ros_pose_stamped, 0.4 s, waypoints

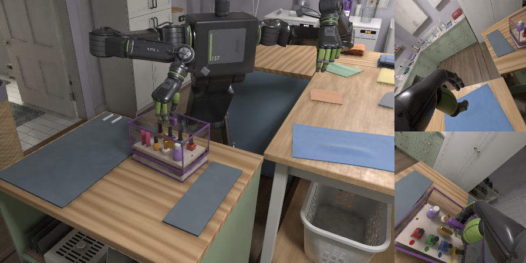R 392 -311 180, 0 -3 -100, 62 -79 3, 11, tips 15 33 124, 24 58 126, 6 59 125, -10 43 56, -22 42 51. L 400 249 324, 1 0 -100, -91 42 -1, 32, tips 15 -23 124, 24 -70 125, 7 -70 125, -10 -41 66, -21 -39 60. Base. Camera 1366 -479 698, -83 23 -50, 26 96 1
right_pose: {position: {x: 0.3917, y: -0.3109, z: 0.1801}, orientation: {x: 0.945, y: 0.326, z: -0.006, w: 0.016}}
right_gripper: {position: 0.0108}
right_thumb: {thumb_x: 0.0146, thumb_y: 0.0327, thumb_z: 0.1241}
right_index: {index_x: 0.0243, index_y: 0.0581, index_z: 0.1255}
right_middle: {middle_x: 0.0060, middle_y: 0.0589, middle_z: 0.1252}
right_ring: {ring_x: -0.0101, ring_y: 0.0430, ring_z: 0.0559}
right_little: {little_x: -0.0218, little_y: 0.0418, little_z: 0.0509}
left_pose: {position: {x: 0.4000, y: 0.2493, z: 0.3245}, orientation: {x: -0.537, y: 0.843, z: -0.002, w: 0.003}}
left_gripper: {position: 0.0321}
left_thumb: {thumb_x: 0.0153, thumb_y: -0.0232, thumb_z: 0.1239}
left_index: {index_x: 0.0241, index_y: -0.0704, index_z: 0.1252}
left_middle: {middle_x: 0.0066, middle_y: -0.0704, middle_z: 0.1252}
left_ring: {ring_x: -0.0104, ring_y: -0.0406, ring_z: 0.0663}
left_little: {little_x: -0.0215, little_y: -0.0387, little_z: 0.0600}
base: {forward: 0.0000, left: 0.0000, turn_left: 0.000}

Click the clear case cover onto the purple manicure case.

right_pose: {position: {x: 0.3913, y: -0.3109, z: 0.1749}, orientation: {x: 0.945, y: 0.326, z: -0.005, w: 0.016}}
right_gripper: {position: 0.0000}
right_thumb: {thumb_x: 0.0163, thumb_y: 0.0515, thumb_z: 0.1172}
right_index: {index_x: 0.0224, index_y: 0.0485, index_z: 0.1217}
right_middle: {middle_x: 0.0053, middle_y: 0.0496, middle_z: 0.1209}
right_ring: {ring_x: -0.0102, ring_y: 0.0432, ring_z: 0.0557}
right_little: {little_x: -0.0210, little_y: 0.0410, little_z: 0.0516}
left_pose: {position: {x: 0.3998, y: 0.2494, z: 0.3245}, orientation: {x: -0.537, y: 0.843, z: -0.003, w: 0.002}}
left_thumb: {thumb_x: 0.0154, thumb_y: -0.0232, thumb_z: 0.1238}
left_index: {index_x: 0.0240, index_y: -0.0698, index_z: 0.1251}
left_middle: {middle_x: 0.0065, middle_y: -0.0696, middle_z: 0.1252}
left_ring: {ring_x: -0.0104, ring_y: -0.0407, ring_z: 0.0659}
left_little: {little_x: -0.0213, little_y: -0.0387, little_z: 0.0600}
base: {forward: -0.0002, left: -0.0001, turn_left: 0.000}
